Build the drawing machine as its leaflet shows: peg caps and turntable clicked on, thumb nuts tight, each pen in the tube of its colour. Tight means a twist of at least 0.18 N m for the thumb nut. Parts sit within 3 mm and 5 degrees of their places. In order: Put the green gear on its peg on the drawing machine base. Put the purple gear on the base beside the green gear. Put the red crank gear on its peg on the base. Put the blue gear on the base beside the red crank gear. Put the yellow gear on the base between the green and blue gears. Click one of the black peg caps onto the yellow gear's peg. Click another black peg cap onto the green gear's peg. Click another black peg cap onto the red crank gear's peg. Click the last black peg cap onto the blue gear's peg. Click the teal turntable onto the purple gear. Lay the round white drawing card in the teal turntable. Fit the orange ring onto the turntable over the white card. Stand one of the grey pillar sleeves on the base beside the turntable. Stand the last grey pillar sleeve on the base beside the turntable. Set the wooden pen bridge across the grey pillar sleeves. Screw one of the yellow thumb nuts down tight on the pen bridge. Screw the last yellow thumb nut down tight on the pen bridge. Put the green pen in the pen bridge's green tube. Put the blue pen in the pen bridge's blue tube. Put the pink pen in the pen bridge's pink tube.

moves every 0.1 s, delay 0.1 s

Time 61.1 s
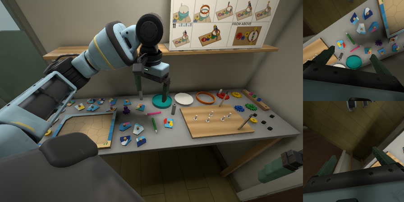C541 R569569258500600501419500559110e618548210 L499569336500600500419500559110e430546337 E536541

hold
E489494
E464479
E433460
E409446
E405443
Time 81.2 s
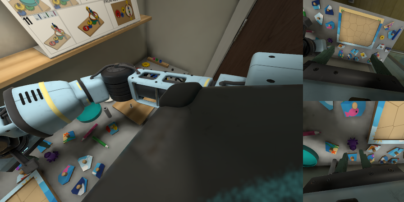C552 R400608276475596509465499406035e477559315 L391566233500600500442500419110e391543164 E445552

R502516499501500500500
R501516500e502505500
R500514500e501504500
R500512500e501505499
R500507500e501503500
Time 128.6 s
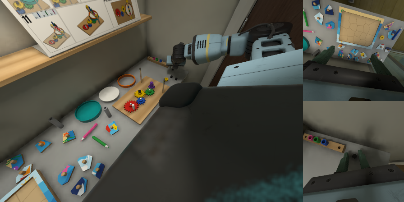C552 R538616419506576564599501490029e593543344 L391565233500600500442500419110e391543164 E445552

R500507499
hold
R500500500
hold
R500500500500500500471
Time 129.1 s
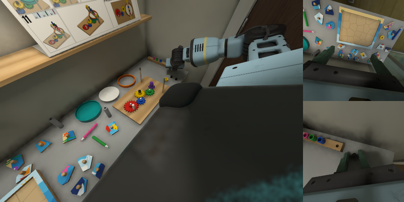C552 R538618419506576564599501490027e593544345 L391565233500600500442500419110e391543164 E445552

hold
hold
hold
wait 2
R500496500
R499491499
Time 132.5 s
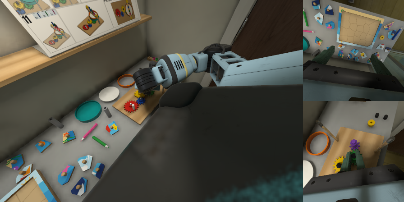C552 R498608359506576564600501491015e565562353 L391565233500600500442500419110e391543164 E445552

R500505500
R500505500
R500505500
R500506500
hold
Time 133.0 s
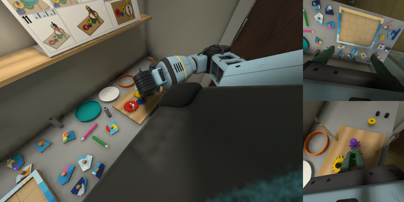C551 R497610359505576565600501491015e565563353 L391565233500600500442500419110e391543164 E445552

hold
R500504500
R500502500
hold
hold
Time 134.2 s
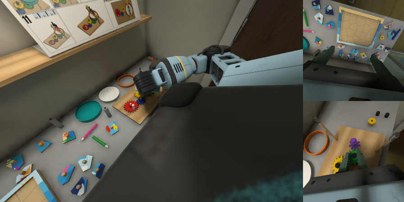C552 R497610359505576565600501491024e565563353 L391565233500600500442500419110e391543164 E445552

hold
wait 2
R500495500499500500505
R501489501
R506483506497499500500
R512481513493498500500
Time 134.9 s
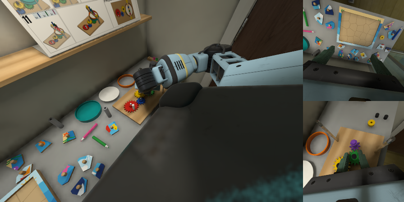C552 R499604361505578562600500492029e568560353 L391565233500600500442500419110e391543164 E445552

R520481523488496501500
R527484530485495501500
R530485533484494501500
R529489531484494501500
R528497530484494500500
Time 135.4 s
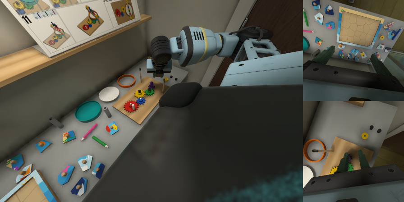C552 R514597377499593538600501502029e589544347 L391565233500600500442500419110e391543164 E445552

R527507529485494500500
R528517529484494499500
R530524529484494498500
R530526528484494498500
R527526526485494498500
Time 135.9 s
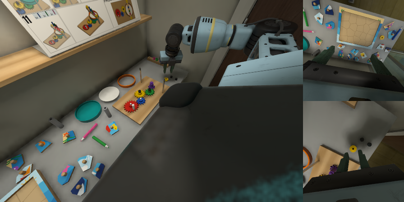C552 R529607392498600508599501513029e593541344 L391565233500600500442500419110e391543164 E445552

R519524519489496498500
R512519511494498499500
R506510505498499499500
hold
hold
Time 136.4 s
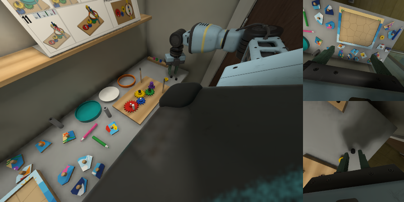C552 R534614397500600500599501516029e590544346 L391565233500600500442500419110e391543164 E445552

hold
R498507500
R497514500501499500500
R498516500
R499513500
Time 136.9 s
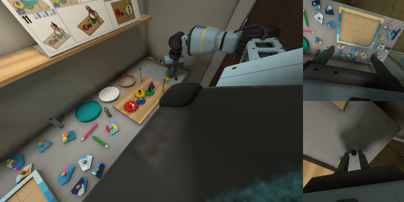C552 R533619397500600500599500517029e589546347 L391565233500600500442500419110e391543164 E445552

R500507500
R500502500
hold
hold
R500500500500500500471
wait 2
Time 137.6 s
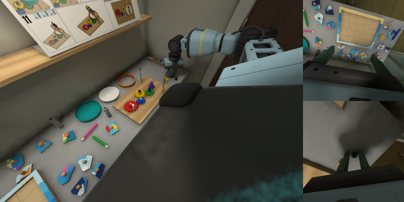C552 R533620397500600501599500517016e589546347 L391565233500600500442500419110e391543164 E445552

hold
hold
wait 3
R500496500
R499491499
R493485493
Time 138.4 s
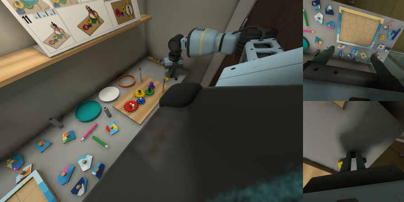C552 R533619397500600501599500517015e589546347 L391565233500600500442500419110e391543164 E445552

R485480485
R476479475
R470481467
R466482464
R466483464
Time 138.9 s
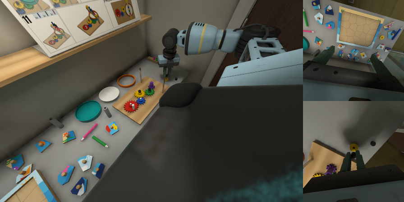C552 R520608383500600501599500517015e588545347 L391565233500600500442500419110e391543164 E445552

R466484463
R465485463e481506509
R465488463
R465492463
R465499462
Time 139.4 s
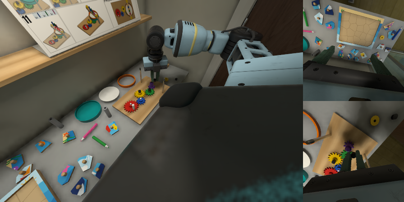C552 R501601362500600501599500517015e577550352 L391565233500600500442500419110e391543164 E445552

R464503462
R464505461
R464506461500499501500
R465507462
R468507465
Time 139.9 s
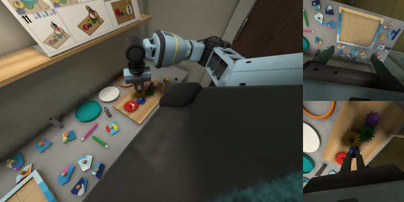C552 R479604340499600501598501518015e557559355 L391565233500600500442500419110e391543164 E445552

R476508474e470509499
R484509483
R492506491
hold
hold
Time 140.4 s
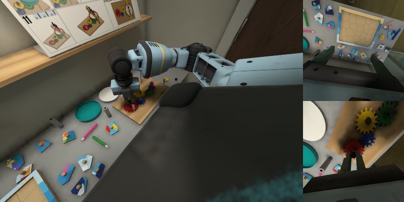C552 R473607333499600501598501517015e547563355 L391565233500600500442500419110e391543164 E445552

hold
R500501501
R501503501
R502505501
R501505500
R500505500
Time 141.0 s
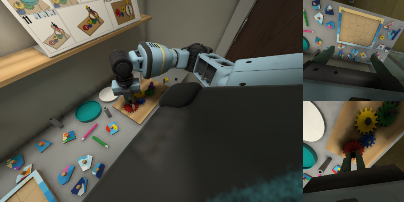C552 R474609333499600500598501518015e548563355 L391565233500600500442500419110e391543164 E445552

R500506500
R500506500
R500506500
R500505500
R500505500
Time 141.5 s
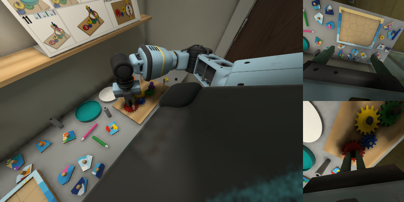C551 R474611334499600500598501517015e548564355 L391565233500600500442500419110e391543164 E445552

R500506500
R500506500
R500504500
R500502500
hold
R500501500
hold
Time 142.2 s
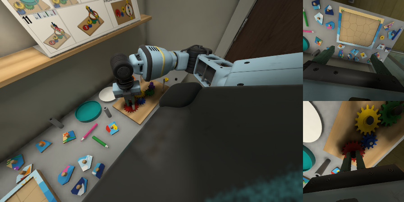C552 R474612333499600500598501517015e548565355 L391565233500600500442500419110e391543164 E445552

hold
R500501500500500500514
R500501500500500500509
hold
hold
R500500500
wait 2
R500494500500500500505
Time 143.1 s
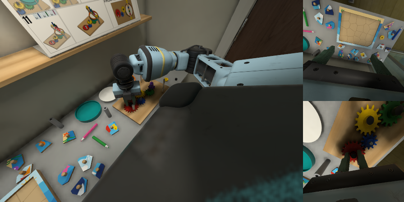C552 R474612333499600500598501517024e548565354 L391565233500600500442500419110e391543164 E445552

R501487502
R506483510
R513483519
R522487531
R528491540
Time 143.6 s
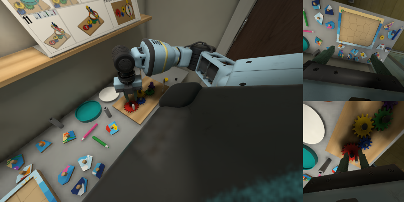C552 R479604341499600501598501518029e555560355 L391565233500600500442500419110e391543164 E445552

R532494544
R531495544500501500500
R532495544
R533496543
R537500539
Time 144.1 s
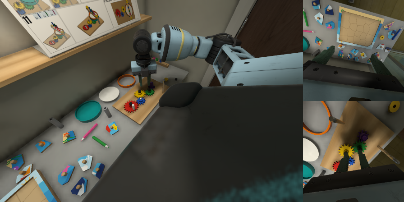C552 R495601363499600500599501517029e573552353 L391565233500600500442500419110e391543164 E445552

R541504535
R544508529
R547511526
R547512523
R548512523
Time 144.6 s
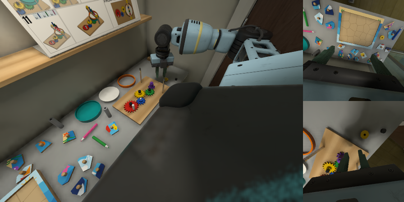C552 R521606381499600501599501517029e590543346 L391565233500600500442500419110e391543164 E445552

R546513523500501500500
R543514521
R532514516e510496494
R520514510
R509509504
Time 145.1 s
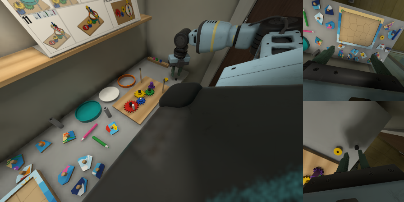C552 R540613390499600500599501516029e597538342 L391565233500600500442500419110e391543164 E445552

hold
R500500500
hold
R499501500
R498507500
R497514500
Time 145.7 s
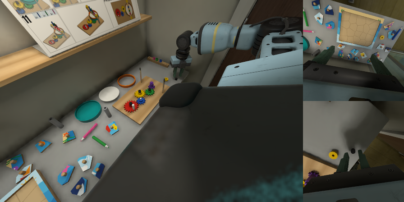C552 R541615391499600501599501516029e597539342 L391565233500600500442500419110e391543164 E445552

R498516500
R499513500500499500500
R500507500
R500502500
hold
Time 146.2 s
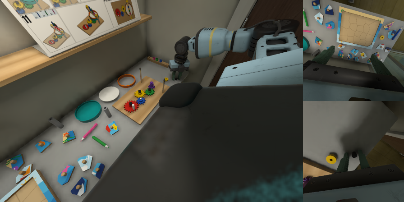C552 R540620391499600501599501517029e596540343 L391565233500600500442500419110e391543164 E445552

hold
R500500500500500500471
hold
hold
hold
hold
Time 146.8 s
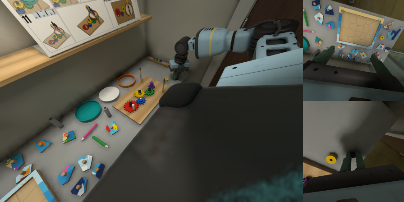C552 R540620391499600501599501517015e596540343 L391565233500600500442500419110e391543164 E445552

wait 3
R500496500
R498491499
R490484496
R480479491
R469478486
R459479481
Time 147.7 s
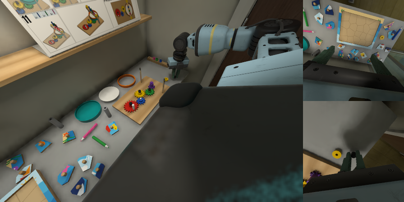C552 R534613388499600501599501517015e594540344 L391565233500600500442500419110e391543164 E445552

R455481479
R455482479
R455483476
R458486473
R462492467e475510510
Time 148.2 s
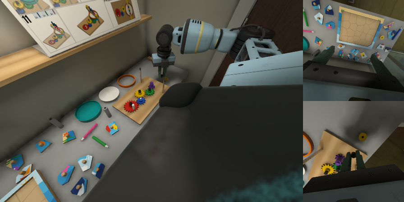C552 R508602374499600501599501517015e582548350 L391565233500600500442500419110e391543164 E445552

R466498461e477509508
R469503457e477510507
R472507456
R474507456
R476508458
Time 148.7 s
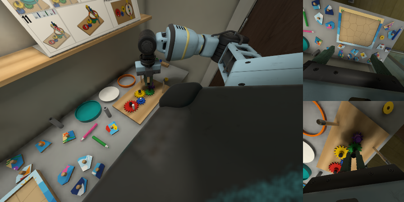C552 R492603352499600501599501517015e569554354 L391565233500600499442500419110e391543164 E445552

R482509468
R488509479
R494506490
R498503497
hold
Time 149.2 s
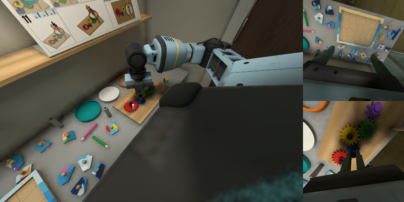C552 R486607342499600500599501517015e562559355 L391565233500600500442500419110e391543164 E445552

R500500500
hold
R501502500
R501504500
R500505500
R500505500
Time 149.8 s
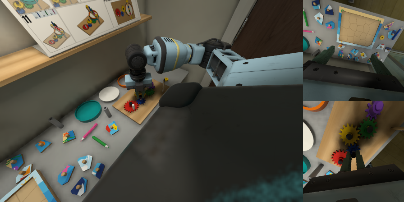C552 R486608342499600500599501517015e562559355 L391565233500600500442500419110e391543164 E445552

R500505500
R500505500
R500505500
R500506500
R500505500
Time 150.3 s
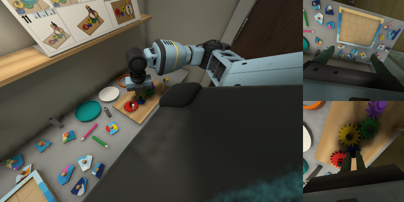C552 R486611342499600500599501517015e562560354 L391565233500600500442500419110e391543164 E445552

R500506500
hold
hold
R500503500
R500502500
R500501500
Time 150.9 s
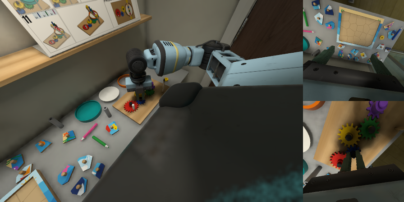C552 R486611342499600500599501517015e562560354 L391565233500600500442500419110e391543164 E445552

hold
hold
R500501500500500500515
R500501500500500500509
hold
hold
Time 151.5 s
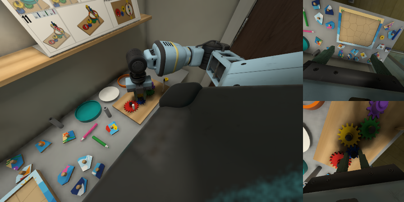C552 R486611341499600500599501517024e562560354 L391565233500600500442500419110e391543164 E445552

hold
hold
R500494501500500500540
R498488500500499500540
R490485498502497501540
R480487496504495501540
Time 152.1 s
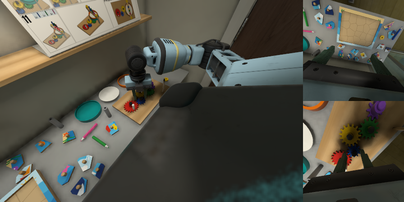C552 R484607341498600501598501519055e560560355 L391565233500600500442500419110e391543164 E445552

R465493494507493502531e463504502
R453499492510490502500
R447502490511488503500
R446503490511488504500
R446502490511488505500
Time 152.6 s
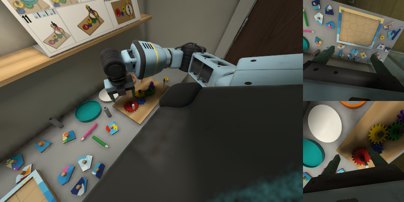C552 R457606337491598519592501539086e535563354 L391565233500600499442500419110e391543164 E445552

R446502490511488505500
R445502490510488506500
R445502490510488506500
R446503490510488506500
R450504490509489507500
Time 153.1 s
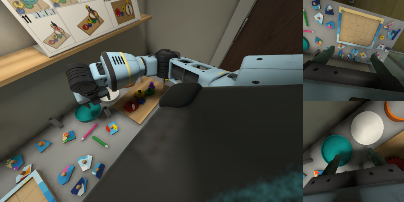C552 R427607331476591533581500558086e512565346 L391565233500600500442500419110e391543164 E445552

R462507492507492506500
R476510495504495504500
R489508498502497502500
hold
hold
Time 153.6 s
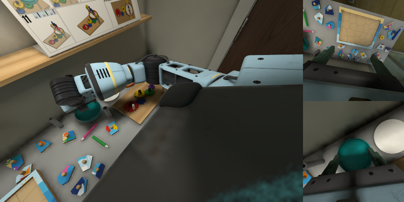C552 R418610329469588537577500564086e505566341 L391565233500600500442500419110e391543164 E445552

R500500500
R499501500
R499507500
R499512500
R499513500499500501500
R499511499
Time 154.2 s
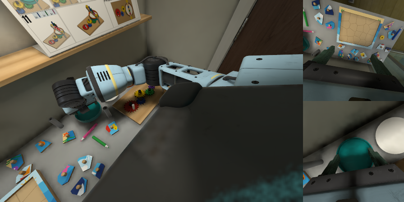C552 R417614329469588536577501564086e505568341 L391565233500600500442500419110e391543164 E445552

R501507500
hold
R500500500
hold
R500500500500500500523
R500500500
